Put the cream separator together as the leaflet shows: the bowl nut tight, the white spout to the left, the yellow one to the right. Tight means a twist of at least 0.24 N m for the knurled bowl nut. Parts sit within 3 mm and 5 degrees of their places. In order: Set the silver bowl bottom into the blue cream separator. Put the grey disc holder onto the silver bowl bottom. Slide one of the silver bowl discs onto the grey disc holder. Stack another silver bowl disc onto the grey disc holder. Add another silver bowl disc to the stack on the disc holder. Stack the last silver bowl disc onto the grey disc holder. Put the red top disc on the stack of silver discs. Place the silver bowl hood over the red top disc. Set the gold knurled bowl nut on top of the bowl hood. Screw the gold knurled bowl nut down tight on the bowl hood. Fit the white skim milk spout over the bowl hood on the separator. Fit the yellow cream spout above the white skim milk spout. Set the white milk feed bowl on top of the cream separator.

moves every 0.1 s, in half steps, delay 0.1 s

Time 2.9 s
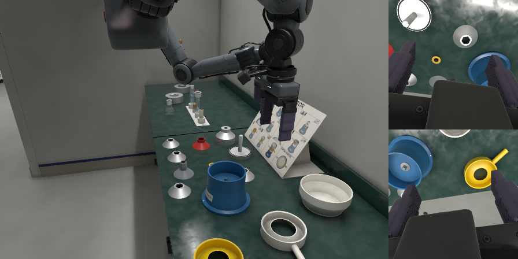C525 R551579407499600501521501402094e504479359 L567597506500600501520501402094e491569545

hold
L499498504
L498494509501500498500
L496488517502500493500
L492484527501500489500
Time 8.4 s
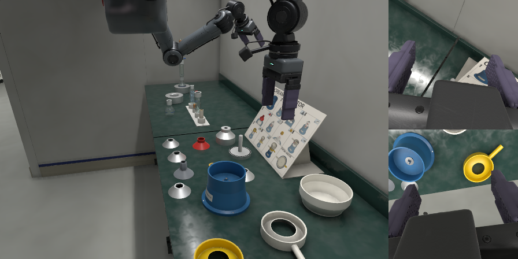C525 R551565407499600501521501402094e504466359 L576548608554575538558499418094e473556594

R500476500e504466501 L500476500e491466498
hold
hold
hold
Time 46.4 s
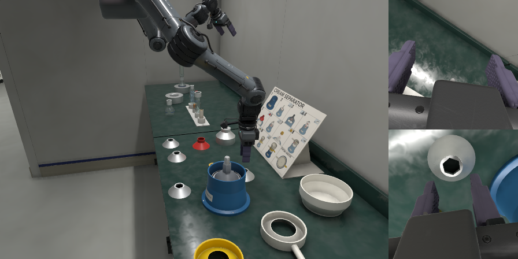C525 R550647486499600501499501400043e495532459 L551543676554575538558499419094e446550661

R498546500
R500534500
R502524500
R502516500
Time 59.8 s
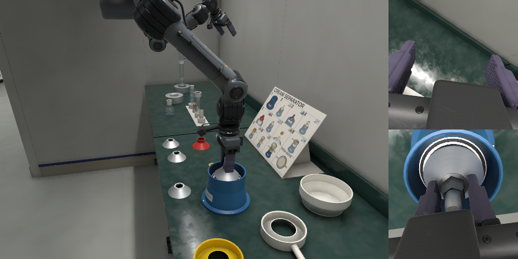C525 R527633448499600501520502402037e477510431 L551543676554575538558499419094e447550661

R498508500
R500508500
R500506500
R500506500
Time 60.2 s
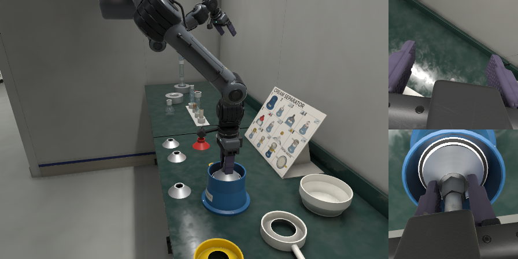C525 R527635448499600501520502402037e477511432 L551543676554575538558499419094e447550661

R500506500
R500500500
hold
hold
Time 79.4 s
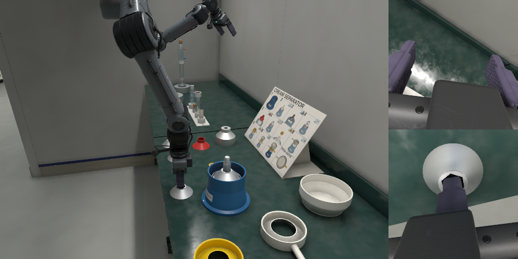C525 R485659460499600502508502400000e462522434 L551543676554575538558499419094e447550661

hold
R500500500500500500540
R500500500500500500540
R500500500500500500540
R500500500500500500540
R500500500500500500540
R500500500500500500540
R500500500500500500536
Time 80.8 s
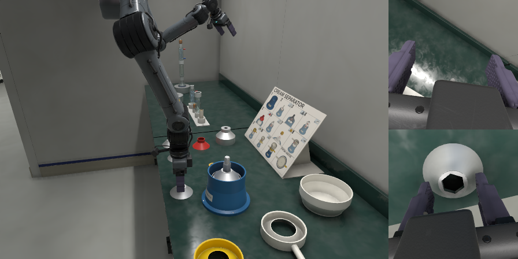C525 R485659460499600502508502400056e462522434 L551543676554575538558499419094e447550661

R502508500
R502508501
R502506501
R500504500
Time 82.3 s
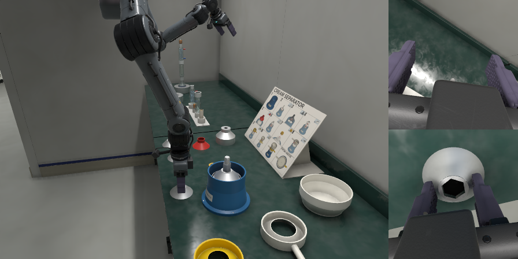C525 R486661460499600502508502400047e462523435 L551543676554575538558499419094e447550661

hold
R498506500500500500494
hold
R498506500
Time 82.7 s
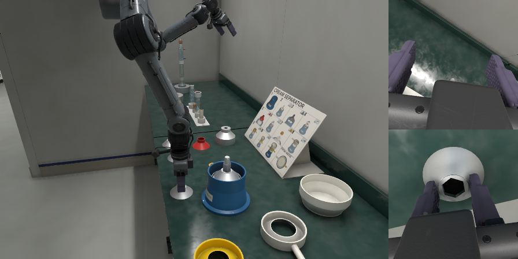C525 R486661460499600502508502400041e462523435 L551543676554575538558499419094e447550661

hold
R498506500500500500494
R498506500500500500508
hold
R498506499500500500508
R498504499
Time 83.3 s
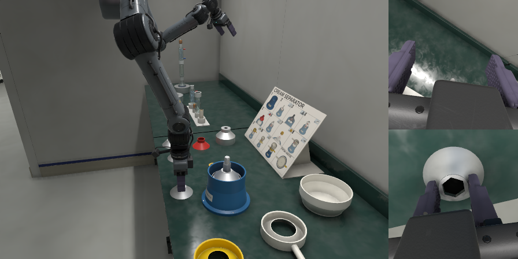C525 R486661460499600502508502400040e462523434 L551543676554575538558499419094e447550661

hold
R498504500498500500508
R498502500
hold
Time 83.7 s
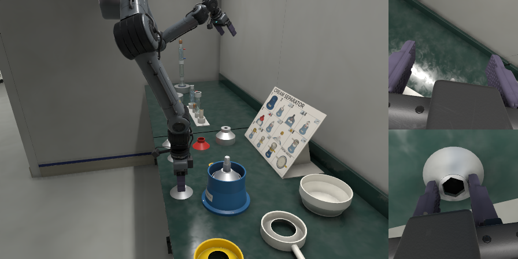C525 R486660460500600501508501400040e462523434 L551543676554575538558499419094e447550661

R498500500
hold
R498500500
R498500500500500500508
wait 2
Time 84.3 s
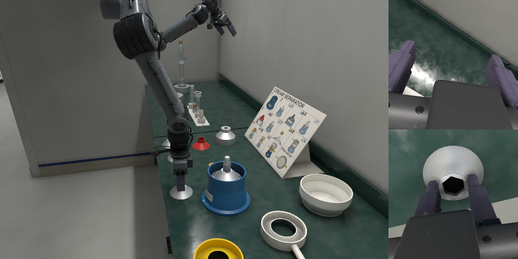C525 R486660460500600501508501400038e462522434 L551543676554575538558499419094e447550661

hold
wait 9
R500498500
R500496500
R500496498
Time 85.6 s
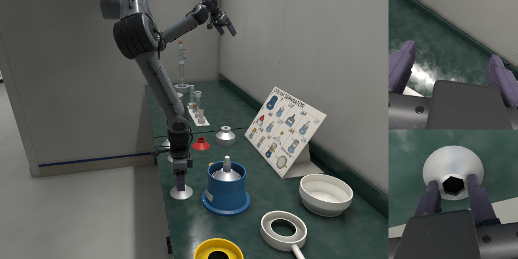C525 R486660460500600501508501400037e462522434 L551543676554575538558499419094e447550661

R500496498500500500497
R500494500
R500502500
R500504500500500500497
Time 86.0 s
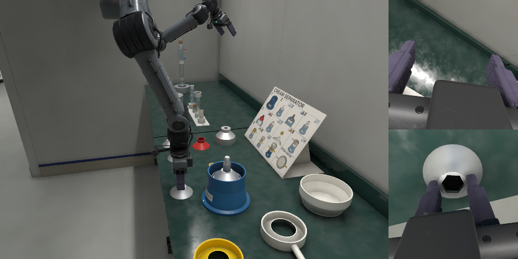C525 R486659460500600501508501400033e462522434 L551543676554575538558499419094e447550661

hold
R502500500500500500497
hold
R500500500500500500497
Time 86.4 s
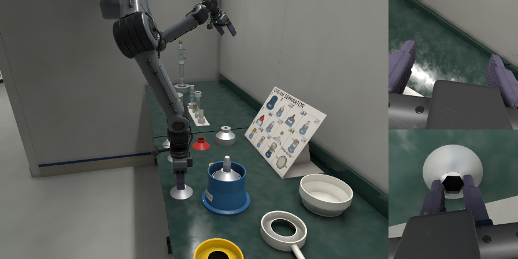C525 R486659460500600501508501400027e462522434 L551543676554575538558499419094e447550661

hold
R500500498500500500497
hold
R500500500500500500497
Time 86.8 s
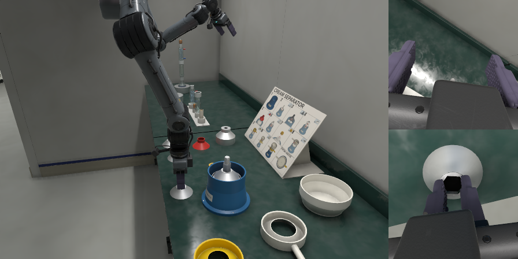C525 R486659460500600501508501400021e462522434 L551543676554575538558499419094e447550661

hold
R500500500500500500497
hold
R500500500500500500497
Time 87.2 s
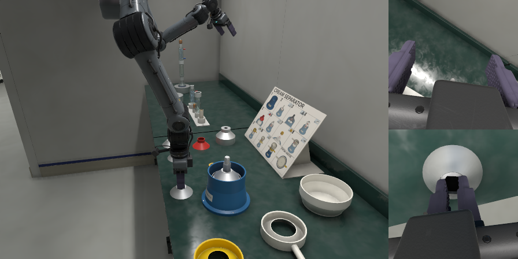C525 R486659460500600501508501400015e462522434 L551543676554575538558499419094e447550661

hold
R498500500500500500497
hold
R500500500500500500497
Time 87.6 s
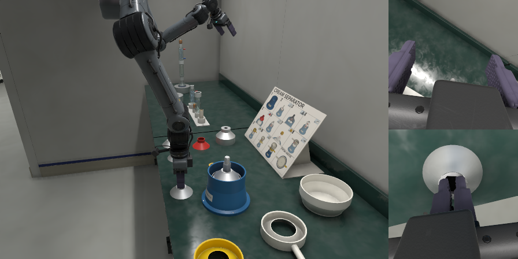C525 R486659460500600501508501400009e462522434 L551543676554575538558499419094e447550661

hold
R502500500500500500540
R500500500500500500540
R500500500500500500540
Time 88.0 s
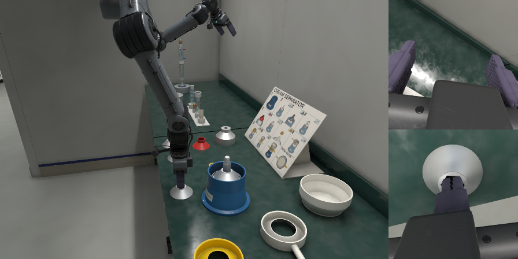C525 R486659460500600501508501400001e462522434 L551543676554575538558499419094e447550661

R500500500500500500536
R500500500
hold
hold
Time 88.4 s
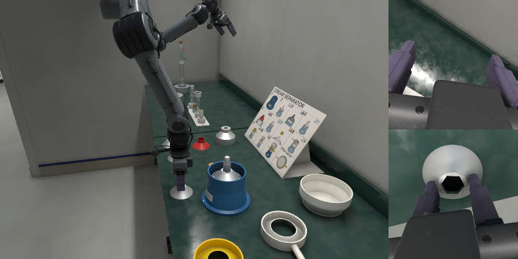C525 R486659460500600501508501400041e462522434 L551543676554575538558499419094e447550661

hold
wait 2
R500502502
hold
R500502502
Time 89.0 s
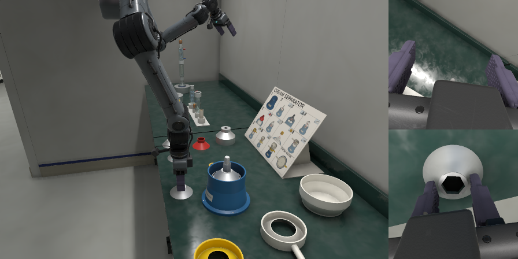C525 R486660460500600501508502400043e462522434 L551543676554575538558499419094e447550661

R500502500
R500502500
R500502500
hold
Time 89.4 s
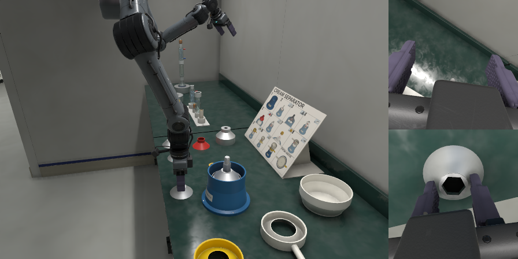C525 R486660460500600501508501400043e462522434 L551543676554575538558499419094e447550661

hold
hold
R500500500500500500497
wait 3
R500500500500500500497
hold
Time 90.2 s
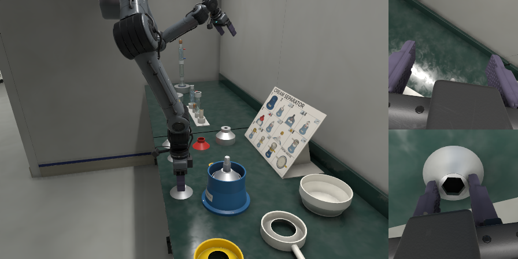C525 R486660460500600501508501400040e462522434 L551543676554575538558499419094e447550661

R500500500500500500497
hold
hold
hold
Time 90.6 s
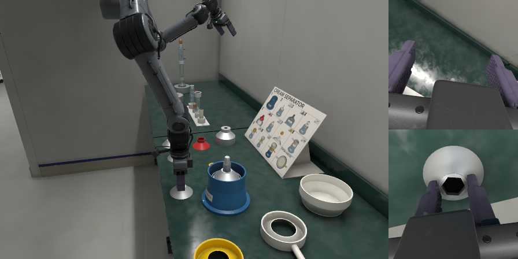C525 R486660460500600501508501400036e462522434 L551543676554575538558499419094e447550661

hold
R500498500
R500496500
R500496500
R500496500
R500494500
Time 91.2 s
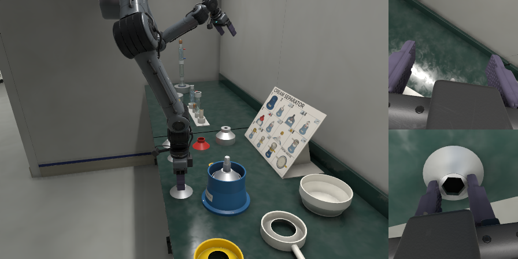C525 R486659460500600501508501400036e462522434 L551543676554575538558499419094e447550661

R500494500
R500496500
hold
R500498500
hold
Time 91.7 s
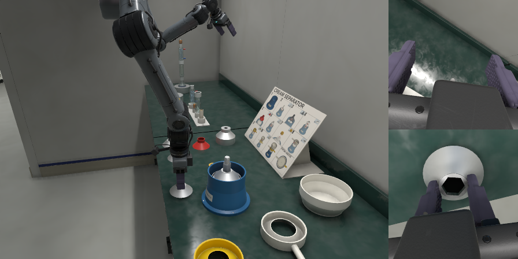C525 R486658460500600501508501400036e462521433 L551543676554575538558499419094e447550661

hold
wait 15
R500494500
R500488500
R500478500
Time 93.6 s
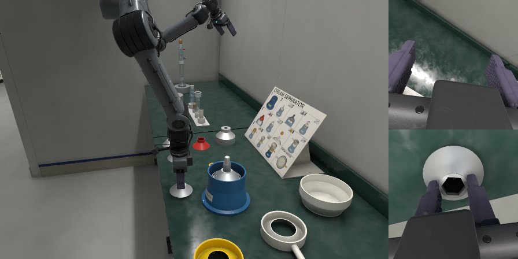C525 R486658460500600502508502400036e462520433 L551543676554575538558499419094e447550661

R500470500
R501460498
R500452498
R500450498
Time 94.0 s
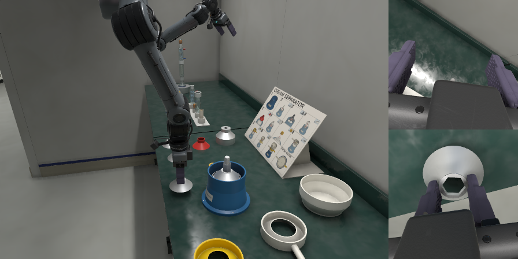C525 R486651460500600501508501400036e463515430 L551543676554575538558499419094e447550661

R500450500
R502450500
R506452499
R512454497
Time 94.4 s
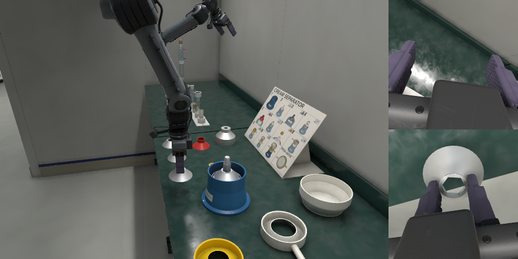C525 R486640460500600501508501400036e465505426 L551543676554575538558499419094e447550661

R517456496500498500500
R523456494
R525458494
R525458494
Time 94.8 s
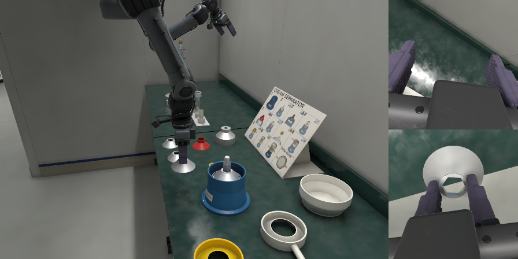C525 R490630459500600501509501400036e468495424 L551543676554575538558499419094e447550661

R523458494500498502500
R525456494
R529458491500498500500
R529462491
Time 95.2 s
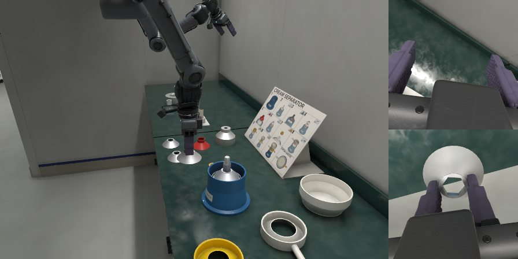C525 R495620457499600501510501400036e471487423 L551543676554575538558499419094e447550661

R533466492
R539474490
R540484488500498500500
R544492485
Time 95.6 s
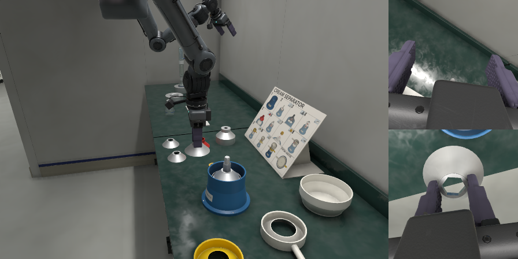C525 R503612455499600501510501401036e472481423 L551543676554575538558499419094e447550661

R547496484
R548498488
R548498488
R550498487
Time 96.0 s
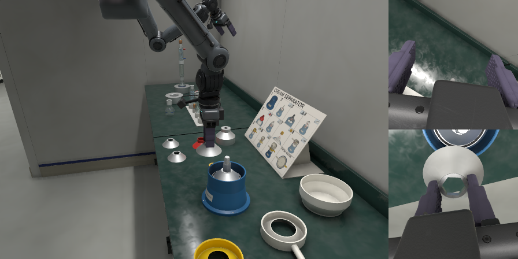C525 R513611452499600501511501401036e473485423 L551543676554575538558499419094e447550661

R548498486
R543504489
R534512489
R525526494
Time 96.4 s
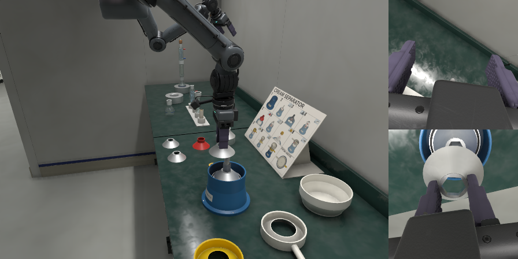C525 R523611449499600501511502401036e474491424 L551543676554575538558499419094e447550661

R514536497498498500500
R504540499
R500536500
R500530500
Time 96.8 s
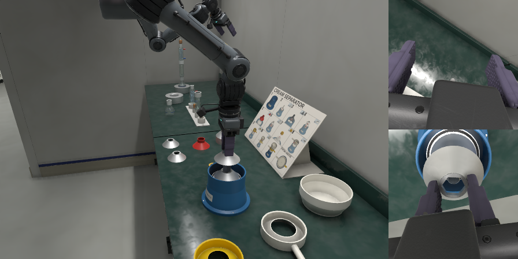C525 R527618448499600501512501401036e474501427 L551543676554575538558499419094e447550661

R500526500
R501520498
R501514498
hold
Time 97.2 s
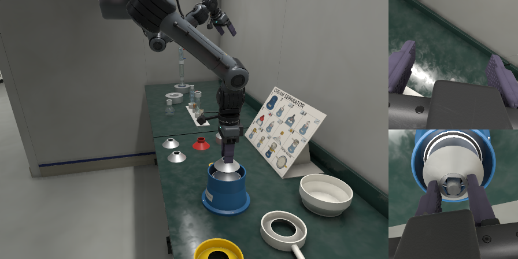C525 R527624448499600501512501401036e474505429 L551543676554575538558499419094e447550661

hold
hold
R498502500
R498504500
R498504500
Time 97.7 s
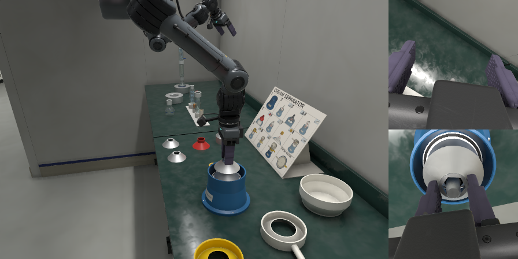C525 R527625448499600501512501401036e474506429 L551543676554575538558499419094e447550661

R500504500
hold
R500504502
R500504500
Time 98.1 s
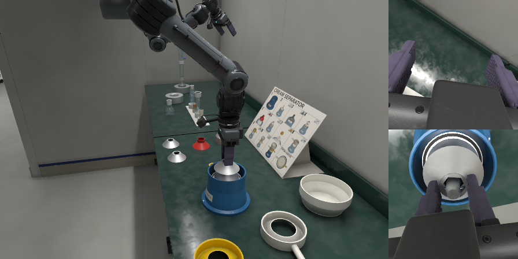C525 R527626448499600501512501401036e474507429 L551543676554575538558499419094e447550661

R500504500
R500504500
R500506502
R502506500
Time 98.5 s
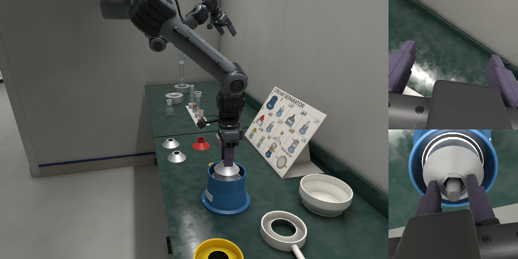C525 R527627448499600501512501401036e474508429 L551543676554575538558499419094e447550661

R502508500
R500508500
R500508500
R500510500
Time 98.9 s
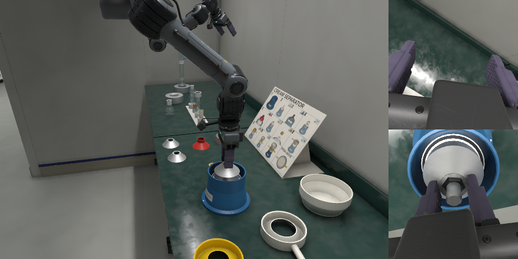C525 R527629448499600501512501401036e475509430 L551543676554575538558499419094e447550661

R500510500
R500508500
R502508500
R502508500
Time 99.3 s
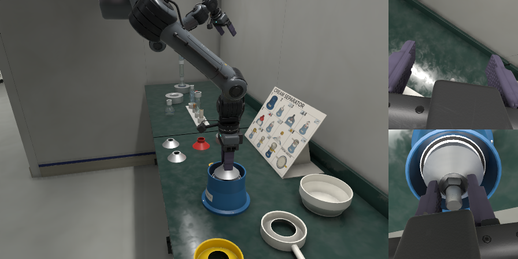C525 R527631448499600501512501401036e475511431 L551543676554575538558499419094e447550661

R500508500
R500508500
R498506500
R500504500
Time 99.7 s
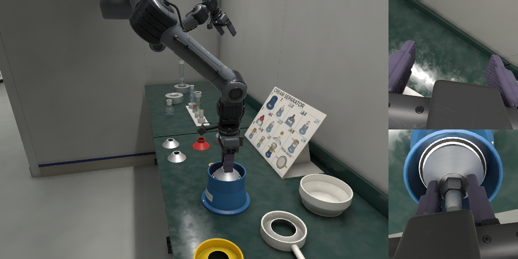C525 R527633448499600501512501401036e475512432 L551543676554575538558499419094e447550661

R500504500
hold
R500500500
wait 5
R500500500500500500507
hold
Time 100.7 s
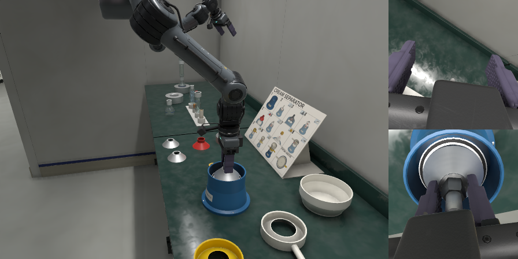C525 R527633448499600501512501401036e475513432 L551543676554575538558499419094e447550661

hold
hold
hold
hold
R500492500
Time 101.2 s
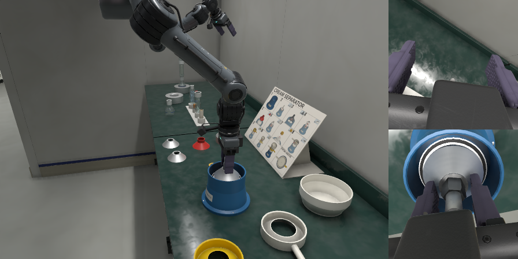C525 R527633448499600501512501401043e475513432 L551543676554575538558499419094e447550661

R500482500
R500468500
R499456502
R495448505
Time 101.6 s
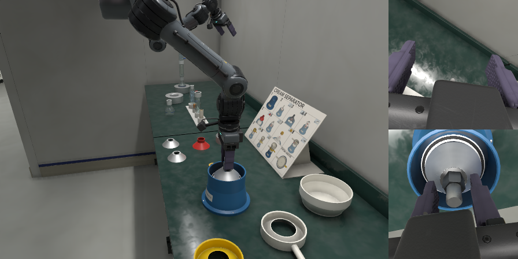C525 R527628448499600501512501401043e474510430 L551543676554575538558499419094e447550661

R491446513
R483460529500504500500
R474480542500506500500
R463496555502506500500
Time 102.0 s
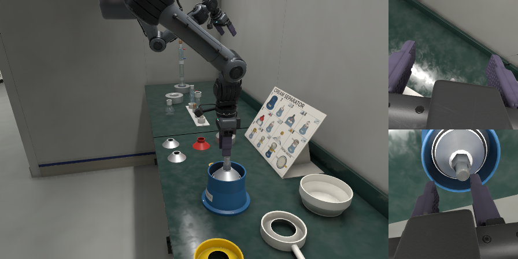C525 R524618453499600500510501401043e474501427 L551543676554575538558499419094e447550661

R460502560502506500500
R458504562500506500500
R461506564500504500500
R462512561500504502500
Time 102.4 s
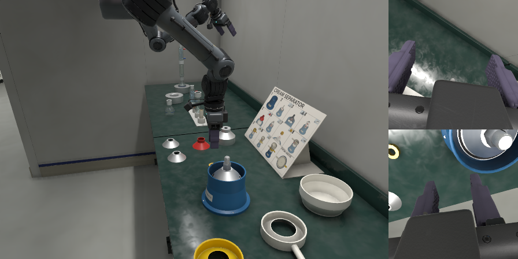C525 R515618466500600501506501400043e472501426 L551543676554575538558499419094e447550661

R464518561500504502500
R464522559500504500500
R464524559500504500500
R464526559500504500500
